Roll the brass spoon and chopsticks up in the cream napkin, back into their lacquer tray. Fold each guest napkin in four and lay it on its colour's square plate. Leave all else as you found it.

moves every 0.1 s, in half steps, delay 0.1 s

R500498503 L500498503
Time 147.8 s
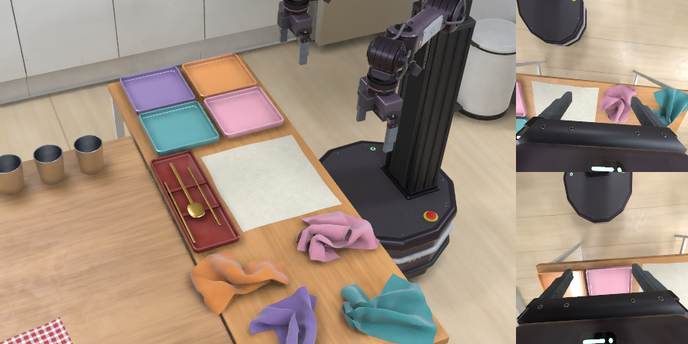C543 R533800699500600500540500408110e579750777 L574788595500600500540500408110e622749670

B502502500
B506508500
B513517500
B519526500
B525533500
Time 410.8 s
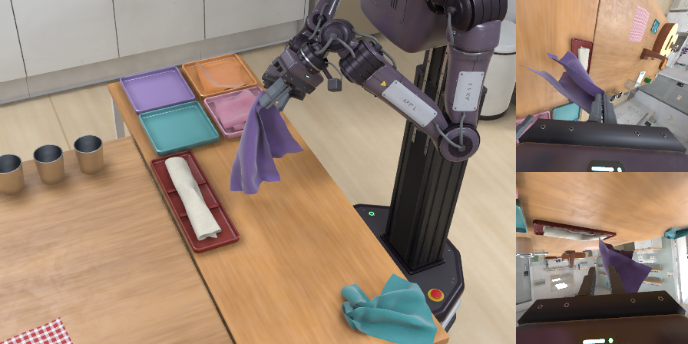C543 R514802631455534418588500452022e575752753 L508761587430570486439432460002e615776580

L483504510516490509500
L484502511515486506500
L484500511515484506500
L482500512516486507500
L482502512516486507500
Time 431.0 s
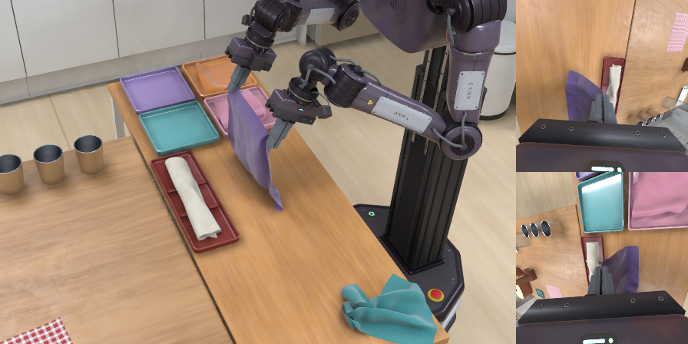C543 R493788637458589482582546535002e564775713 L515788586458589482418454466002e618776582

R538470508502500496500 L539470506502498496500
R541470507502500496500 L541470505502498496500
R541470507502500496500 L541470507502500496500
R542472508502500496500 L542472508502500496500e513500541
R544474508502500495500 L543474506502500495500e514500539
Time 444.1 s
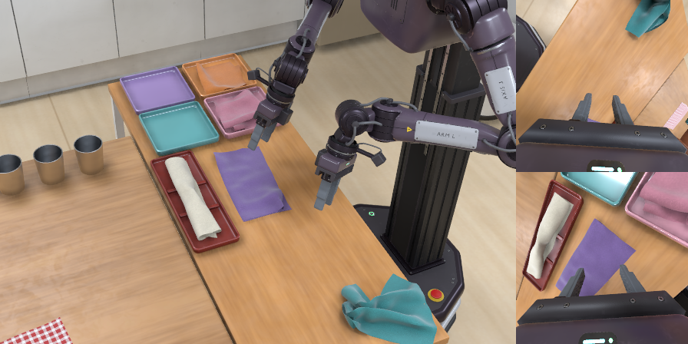C543 R508823628466593485547531583065e555771721 L544817566476591468450460423038e643762559

R495502481513474495500 L520500459507472499500
R495504482511474496500 L520502459507470499500
R495504482510474498500 L520506459509472500500
R495504482508476497500 L518510458509470500500
R497506481509476495500 L517510457509470500500
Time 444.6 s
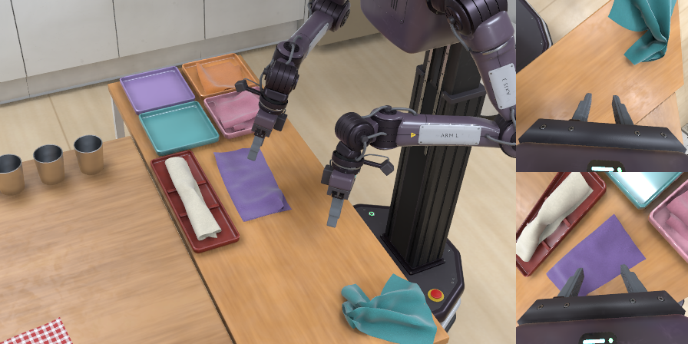C543 R506824622473596489522518596068e557775710 L550817553486595471475468409038e646767576

R497508481509476495500 L517510457508470501500
R496508483508476497500 L517512457508470501500
R497508486508476497500 L517512457509470500500
R499508487509476495500 L518514460511470500500
R498510484509476495500 L519514462510468502500
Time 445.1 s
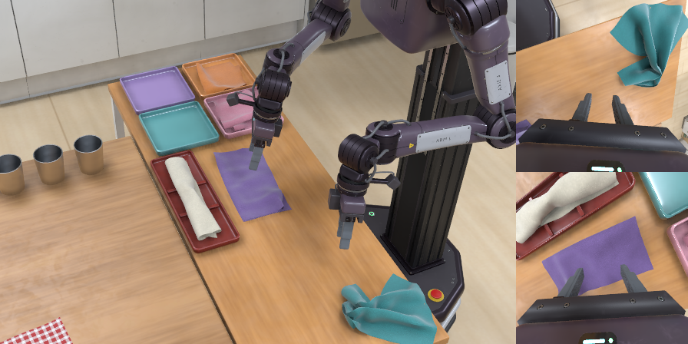C543 R505827617479597491499509600068e557776701 L554821540493597477502477403038e640772588

R497512486507478494500 L518518464511470500500
R499514487505482493500 L514520463512472499500
R499516487505486493500 L513524466513472499500
R499518488505486493500 L512524468515472500500
R500520491506486492500 L511524470515472500500
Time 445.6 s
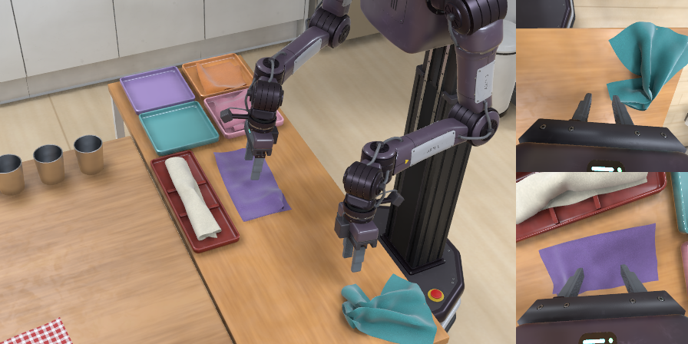C543 R504831612487599495481503598068e555775692 L558827530498599488530489405038e627776594

R500518496506488492500 L510524472513474499500
R502512496502490495500 L510518476511478500500
R502508496502494496500 L507512484509486500500
L505504493504494500500
L503500499500498500500
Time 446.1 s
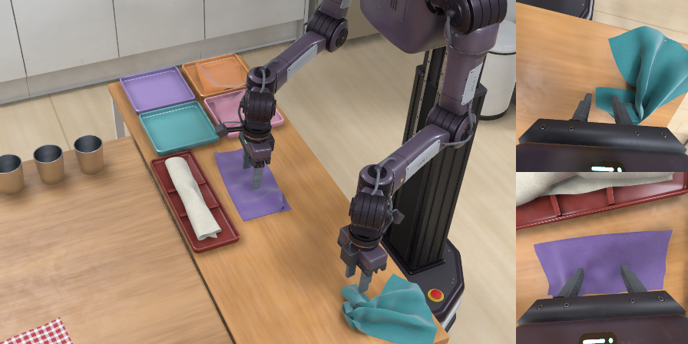C543 R504835610493600498471500596068e554775686 L560833523500600500550500413038e615777593

hold
hold
hold
hold
R498500504 L499498502
L498496504
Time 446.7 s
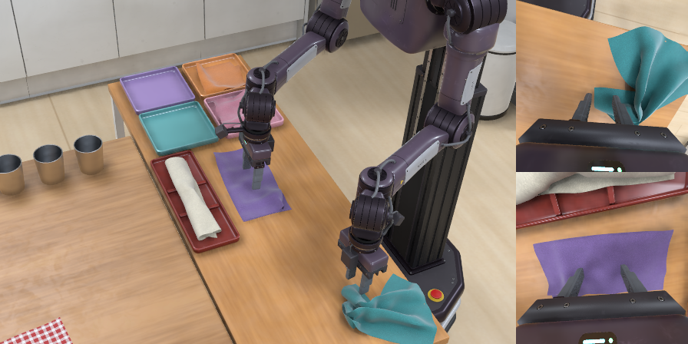C543 R504835610494600498471500596068e554774686 L561833522500600501550501414038e615777593

hold
L501498503
hold
R501502503
R498510504
R498520505
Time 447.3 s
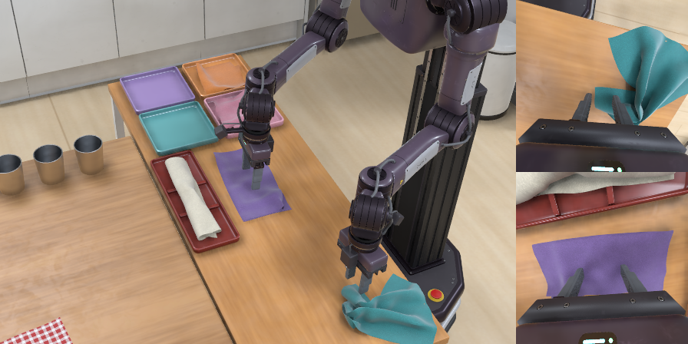C543 R504836610494600498471500596068e553774686 L560833522500600500550501414038e615777593

R498518504
R499510502
R499506502
R501506503500498500490
hold
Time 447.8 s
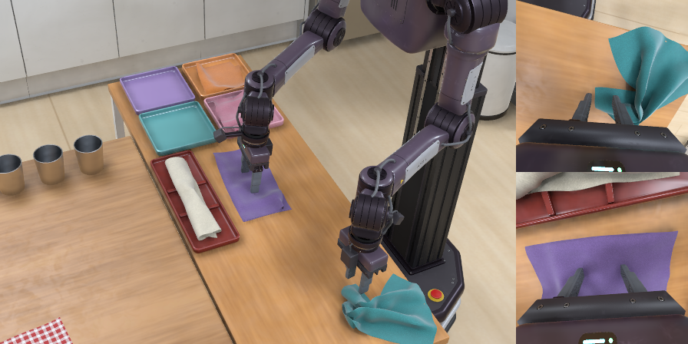C543 R503839611493600498470500596068e552774687 L561833523500600500550501414038e615777593

hold
hold
hold
hold
R501506503500502500492
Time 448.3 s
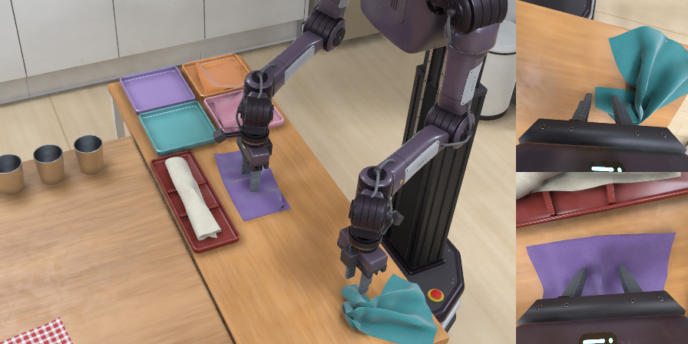C543 R503839611494600498470500595059e552774686 L560833522500600500550501414038e615777593

hold
R503506503500500500500
hold
R503506503500500500492
hold
hold
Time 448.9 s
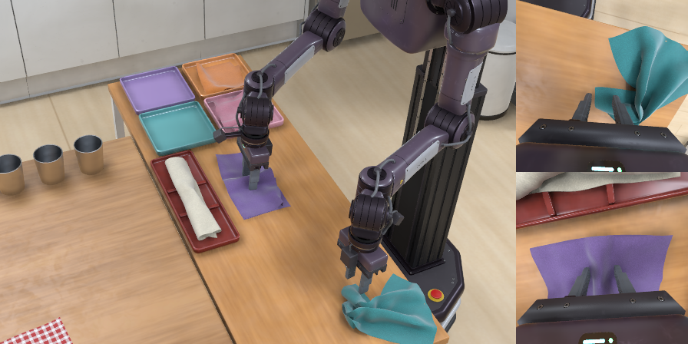C543 R503839611494600498470500595043e552774686 L560833522500600500550501414038e615777593

hold
R502506505500500500490
R502506505500500500490
hold
hold
R501506503500500500493
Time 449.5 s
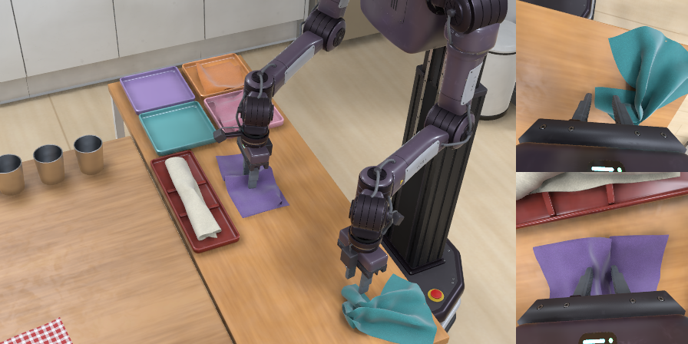C543 R503839611493600498470500595033e552774687 L560833522500600500550501414038e615777593

hold
R503508503
hold
R503506503500500500490
R503506503500500500490
hold
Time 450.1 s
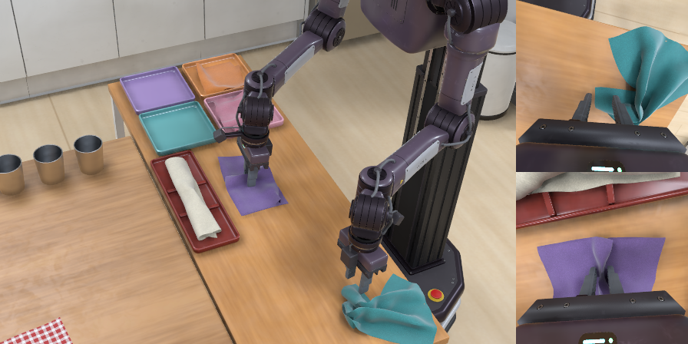C543 R503839610493600498470500595017e552774687 L560833522500600500550501414038e615777593

hold
R502506505500500500492
R502506505500500500492
R503506503500500500495
hold
R500508504
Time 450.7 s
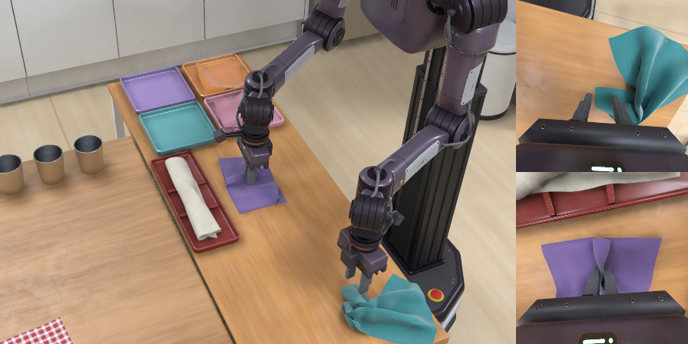C543 R503839610493600498470500595008e552774687 L560833522500600500550501414038e615777593

hold
R502506505
hold
hold
hold
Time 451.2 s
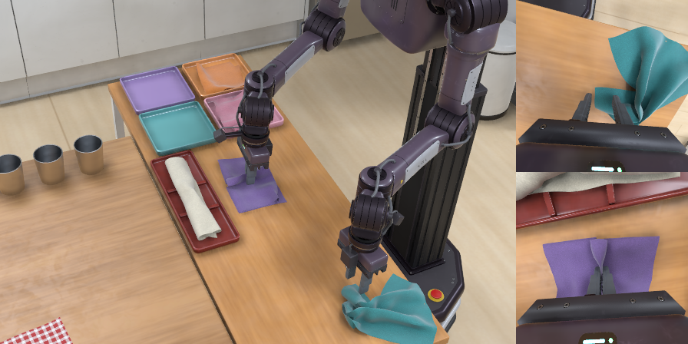C543 R503839610493600498470500595003e552774687 L560833522500600501550501414038e615777593

R500490504501500503500
R498472505502500505500
R495450507500500509500
R496438509501500512500
R493434516505500513500
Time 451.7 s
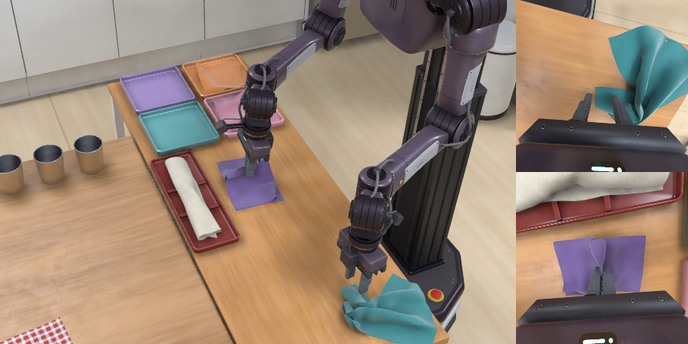C543 R502831611488599498470498595003e552775688 L560833522500600500550501414038e615777593

R489436521509500515500
R484440526508502517500
R481444533508502517500
R476454544510500513500
R469462550512500507500
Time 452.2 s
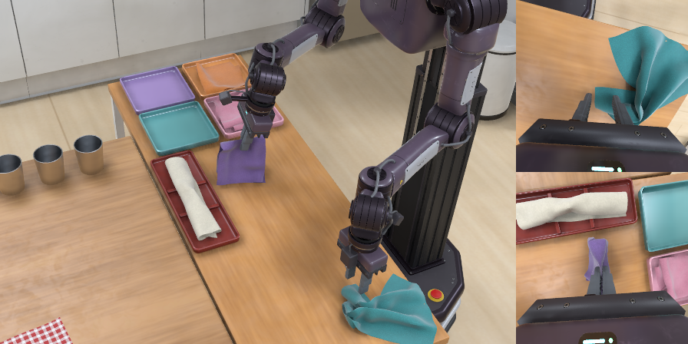C543 R498815618474596505472487595003e552775692 L560833522500600501550501414038e615777593

R466470553512500503500
R464474552510500502500
R462478553510500502500
R461480555511500500500
R462482553511498500500
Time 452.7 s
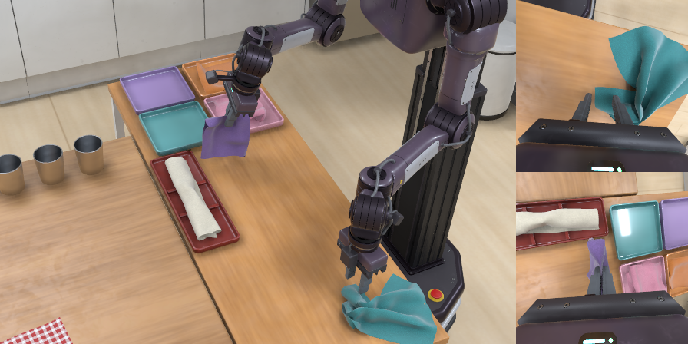C543 R488808632471595515472477593003e552775694 L560833522500600500550501414038e615777593

R462484551510498502500
R460486552508500501500
R458486556509500500500
R460490557507500499500
R461494555504500500500
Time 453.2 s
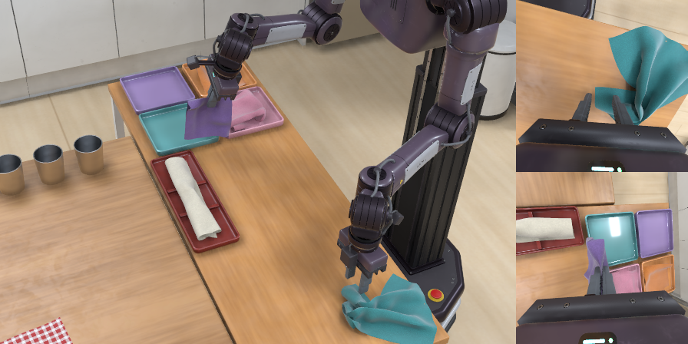C543 R476804647471593523471469591003e550774695 L560833522500600500550501414038e615777593

R462498553504502500500
R463498556505502498500
R463498556505500498500
R461498555504500500500
R459498554504500500500
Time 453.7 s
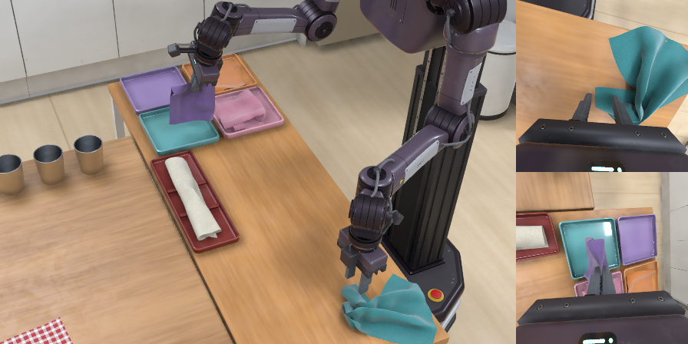C543 R465804661473592527471466589003e547773698 L560833523500600500550501414038e615777593

R459496554505500498500
R463498556
R463498556503500499500
R463498556505500498500
R463498554505500498500
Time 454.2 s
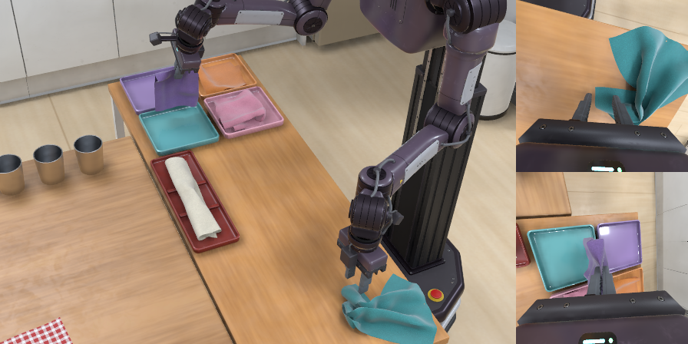C543 R454803676475592530471463588003e541771702 L560833523500600500550500414038e615777593

R463498554504500500500
R463498556504500500500
R464496558503502497500
R467496560
R472498560503500499500
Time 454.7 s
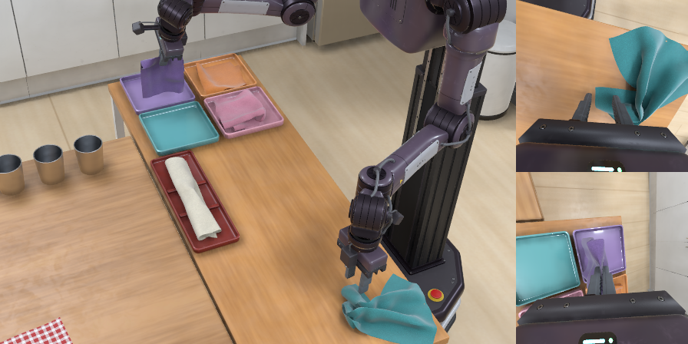C543 R443803692477591534470460587003e534767706 L560833523500600500550500414038e615777593

R476500559
R476500559
R475502561501500498500
R475504561503500499500e484482528
R478504560503500499500
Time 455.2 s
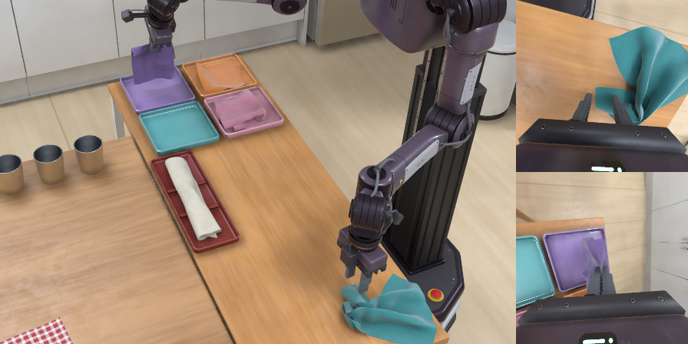C543 R436804708479591535470459586003e529763713 L560833523500600500550500414038e615777593

R478500560
R476496559502502501500
R478498560503502499500
R480498557
R483498545
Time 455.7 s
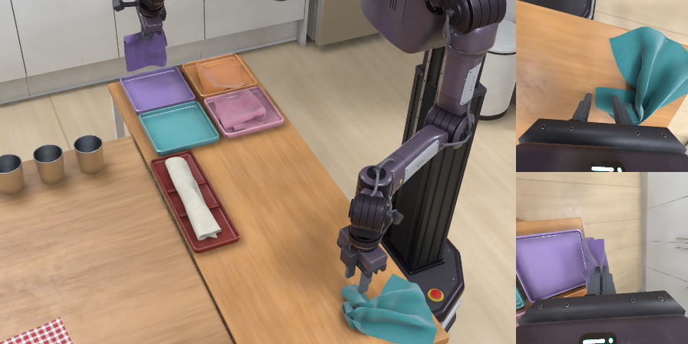C543 R429805725480591537470458586003e524757721 L560833523500600500550500414038e615777593

R489498530
R495498515
hold
hold
R505496498501500498500
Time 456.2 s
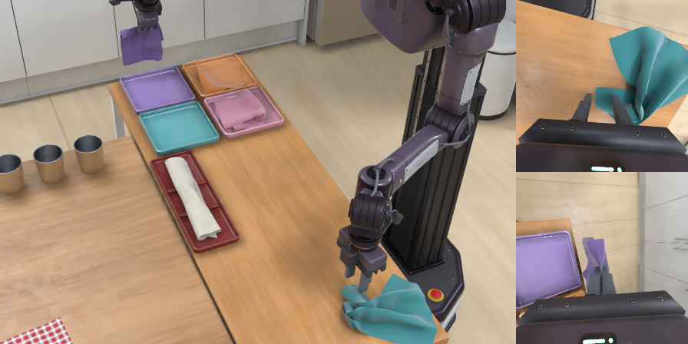C543 R426805731480591537470458586003e522754724 L560833523500600500550500414038e615777593

hold
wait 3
R503496497
R504496495
hold
hold
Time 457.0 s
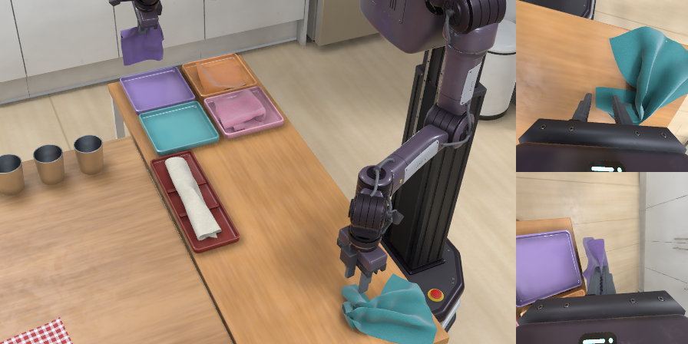C543 R426805731481591537469458586003e522754724 L560833523500600500550500414038e615777593

hold
hold
hold
hold
hold
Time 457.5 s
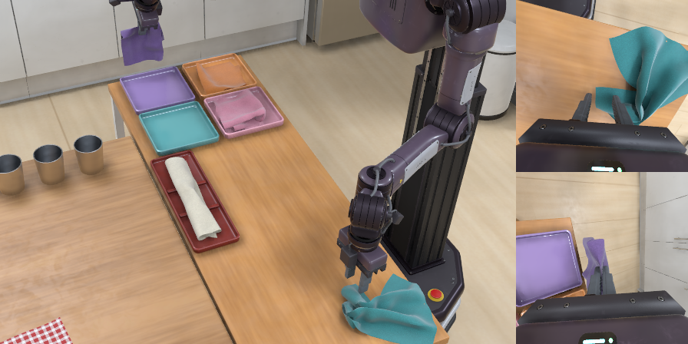C543 R426805731481591537469458586003e522754724 L560833523500600500550500414038e615777593

hold
hold
hold
hold
hold
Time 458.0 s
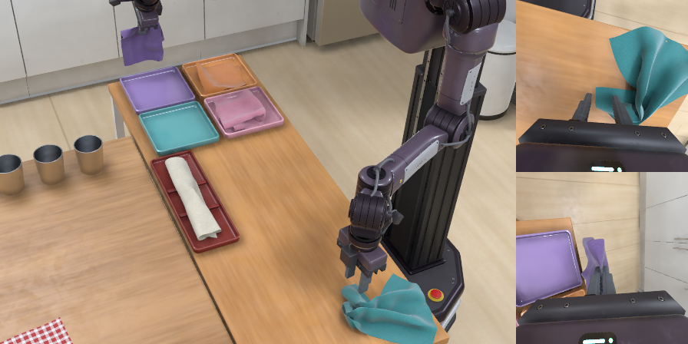C543 R426805731481591537469458586003e522754724 L560833523500600500550500414038e615777593

hold
R502504501
R500514504502498501500
R499524506
R501530507503498503500
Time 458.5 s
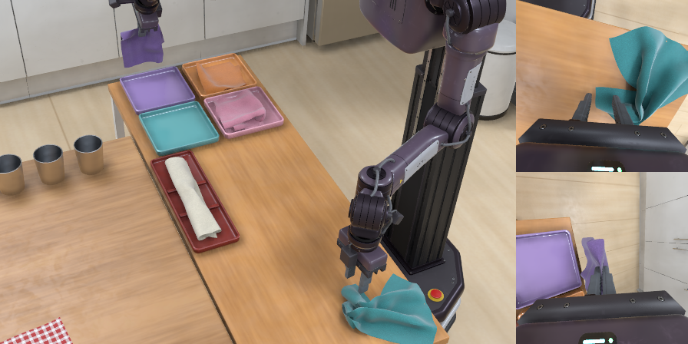C543 R426807731481590538469458585003e522753724 L560833523500600500550500414038e615777593

R501530503503498503500
R506528496504498502500
R510520482
R514512473504500502500
R516506468504498500500
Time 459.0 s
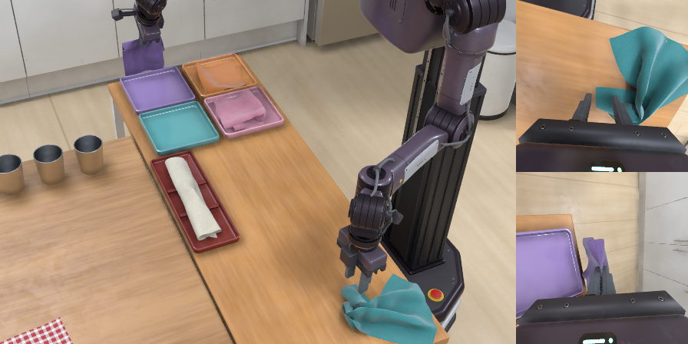C543 R427815730479589540469455584003e523753726 L560833523500600500550500414038e615777593

R516504468504498500500
R516506468504500500500
R516508468504500500500
R516508468504500500500
R515510470505500502500
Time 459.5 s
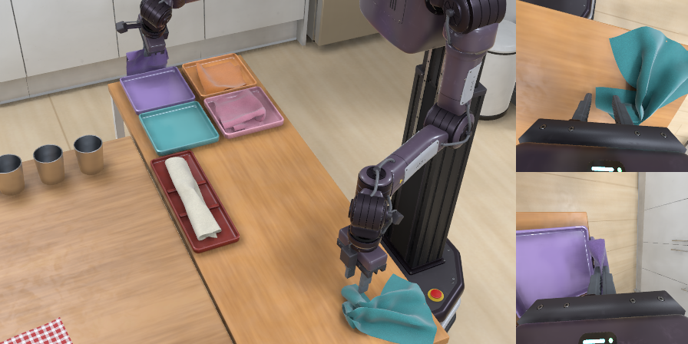C543 R430818721479587544468452581003e524756724 L560833523500600500550500414038e615777593

R515514471505500502500
R514516473505500502500
R512516473505500502500
R512516473505500502500
R514516473504500502500
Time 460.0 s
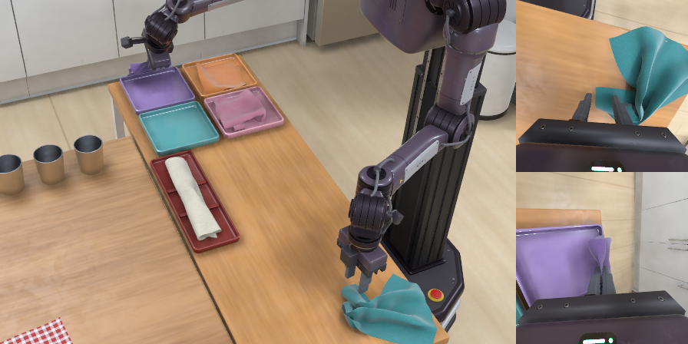C543 R434822713477585548469447579003e525757722 L560833523500600500550500414038e615777593

R514516473503500503500
R512516473505500502500
R512516473505500502500
R514514473504500502500
R516514474504500502500
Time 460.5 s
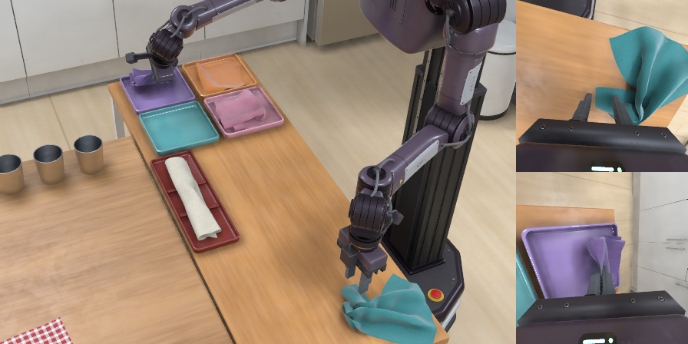C543 R437827706476582552470443576003e524757720 L560833523500600500550500414038e615777593

R516516474505500502500
R514516473
R514516473504500502500
R514514473504500502500
R511510479504500502500
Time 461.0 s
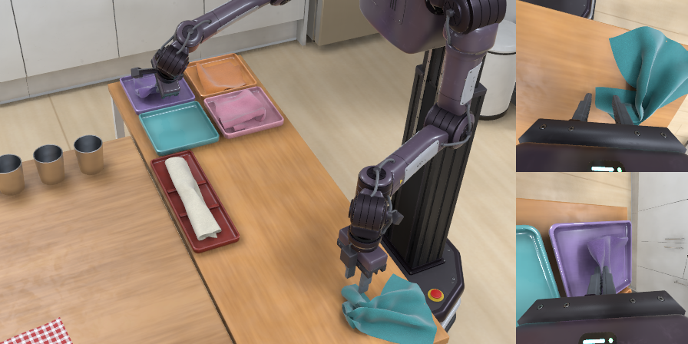C543 R440832698474579555471439574003e523758716 L560833523500600500550500414038e615777593

R508508486
hold
hold
hold
hold
hold
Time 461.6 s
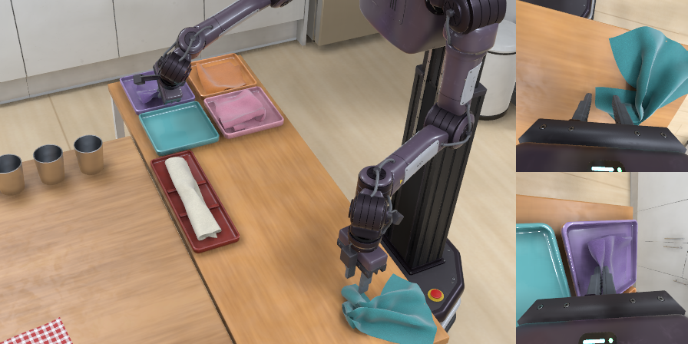C543 R441834696474579556471439573003e523759714 L560833523500600500550500414038e615777593

R502500501
hold
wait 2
R503494497502500501519 L502500501
R504492495 L504502502
R504492495499498502500
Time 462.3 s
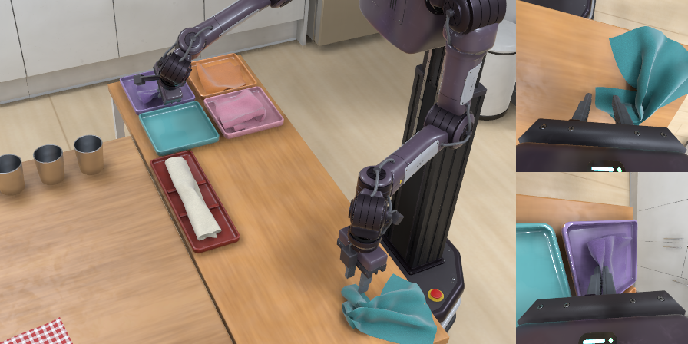C543 R441834696474578556471438573003e523758714 L560833523500600500550500414038e615777593

R506492496 L506502501
R506494496 L505502502
R505494493 L505502502
R508492486 L505504502
R511488479 L505504502
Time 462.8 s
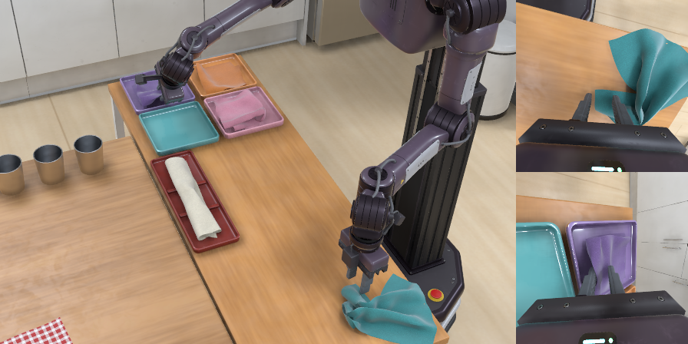C543 R442832694473578556471438573022e524759715 L561834523500600500550500414038e616777594

R514476473 L505504502
R516462472498500499500 L505504502
R522458475496500500500 L507504503498500499500
R525460478493502501500 L507504503
R526460481490502502500 L505504502
